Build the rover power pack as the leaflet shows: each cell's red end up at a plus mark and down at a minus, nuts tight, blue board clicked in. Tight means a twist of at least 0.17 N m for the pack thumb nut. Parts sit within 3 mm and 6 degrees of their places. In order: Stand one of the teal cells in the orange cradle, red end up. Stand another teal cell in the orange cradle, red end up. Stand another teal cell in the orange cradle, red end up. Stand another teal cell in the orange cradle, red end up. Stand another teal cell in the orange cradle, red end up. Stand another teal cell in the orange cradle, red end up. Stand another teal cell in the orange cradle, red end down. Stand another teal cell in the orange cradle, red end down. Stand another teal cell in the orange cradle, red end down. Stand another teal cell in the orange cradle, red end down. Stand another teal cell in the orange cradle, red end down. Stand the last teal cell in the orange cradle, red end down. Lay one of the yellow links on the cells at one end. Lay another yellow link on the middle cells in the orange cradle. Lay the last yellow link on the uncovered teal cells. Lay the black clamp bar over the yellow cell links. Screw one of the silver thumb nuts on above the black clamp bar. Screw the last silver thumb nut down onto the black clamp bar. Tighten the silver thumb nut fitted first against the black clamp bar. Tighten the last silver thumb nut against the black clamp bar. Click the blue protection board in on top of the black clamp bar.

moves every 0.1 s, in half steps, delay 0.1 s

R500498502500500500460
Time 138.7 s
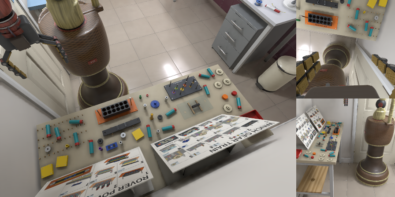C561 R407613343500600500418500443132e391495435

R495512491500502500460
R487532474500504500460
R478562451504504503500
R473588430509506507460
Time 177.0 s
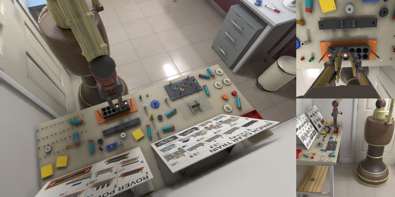C561 R461670336500600500407500462024e424525399

R452450467504504503500
R425470444507504505500
R403486425511504508500
R390498417513502510500
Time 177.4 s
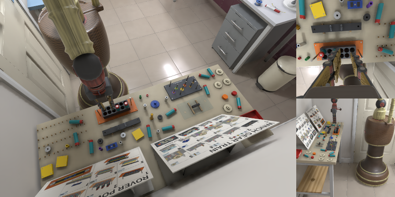C561 R448662325497600505407499464028e417523395

R386498412515500508500
R386498414515498506500
R388498417515498506500
R402510429513498506500
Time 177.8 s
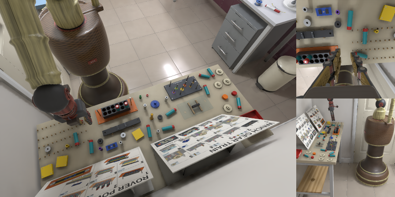C561 R427662309494599515407499464028e410530383

R425526444510498503500
R452544465506498503500
R478554485502498502500
R496544499500496502500
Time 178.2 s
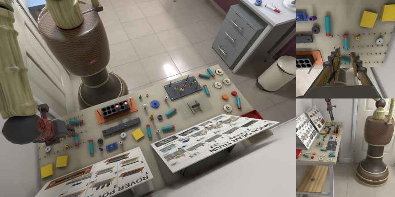C561 R413670298492597523407501463028e403544369

R501520504
hold
hold
hold
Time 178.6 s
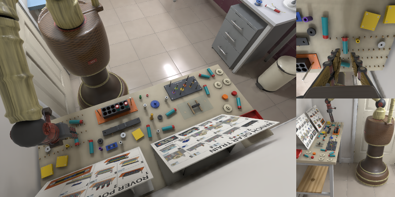C561 R413673298491597522408500461028e404545369

hold
hold
R503496504
R503496504
hold
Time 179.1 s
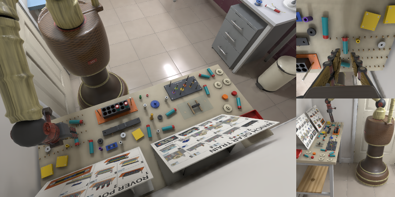C561 R413673298491597522408500461028e404545369

hold
R499528504
R499560504
R499576506
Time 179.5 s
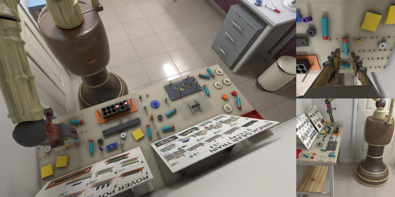C561 R413677298491597522408500461028e404546368

R502562502
R501534504
hold
hold
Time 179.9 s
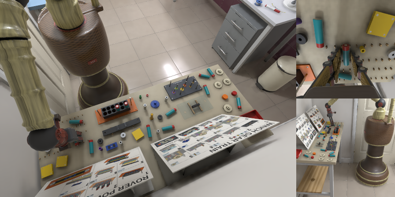C561 R413689298491597522408500461028e405554364

R499496504500502500473
R500498502
R500498500500500500500
hold
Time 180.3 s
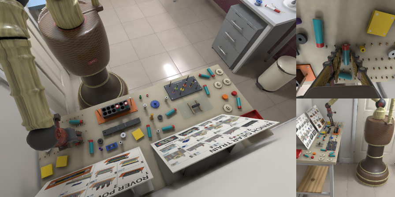C561 R413689298491597523407500462027e405555364

hold
hold
hold
hold
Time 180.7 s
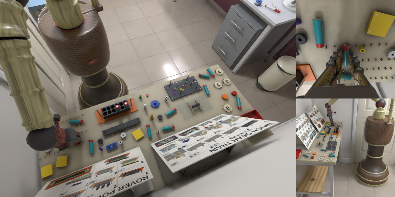C561 R413689298491597522408500462017e405555364

hold
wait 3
R501494504
hold
hold
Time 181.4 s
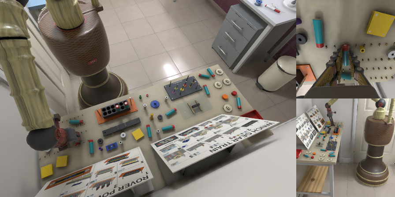C561 R413688298491597522408500462017e405554365

hold
R499474504
R499448504498500500500
R499420504490502497500
R501410510479504491500
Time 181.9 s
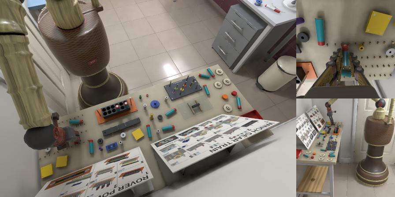C561 R413684298491597522408500462017e404551366

R503416521463504487500
R505432535452504484500
R512452548446504485500
R515466554441504486500
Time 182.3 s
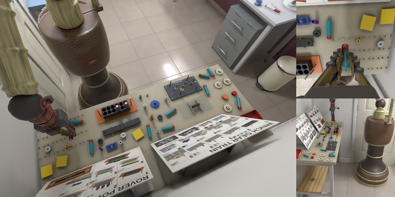C561 R414668302500600498406499465017e400529383

R520482559439504486500
R522492561438502484500
R522500563438502482500
R520502561440500480500
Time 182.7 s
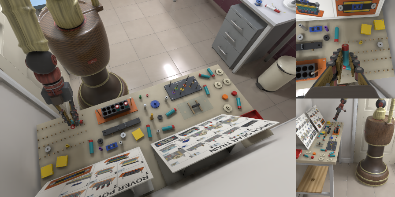C561 R418664315510586450405494469017e398517409

R521508557442500480500
R522514551446498479500
R519524543450498479500
R518536535452498480500
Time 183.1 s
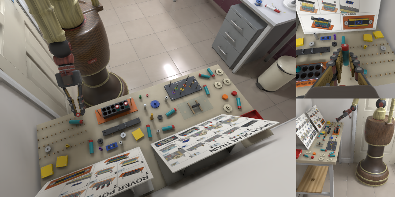C561 R421665325519561423404495472017e400523411

R511552526454498480500
R503562521458500482500
R500566516470500486500
R498566512
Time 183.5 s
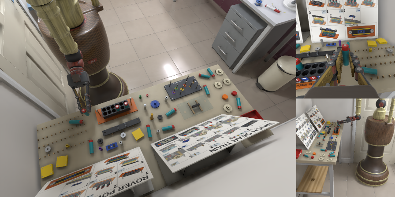C561 R424676331526528408404499473017e405555397

R499548506
R500522502500500500500
Re515508447
hold
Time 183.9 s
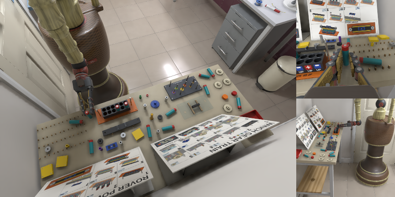C561 R424684332527524407404500472017e406563395

hold
hold
hold
hold
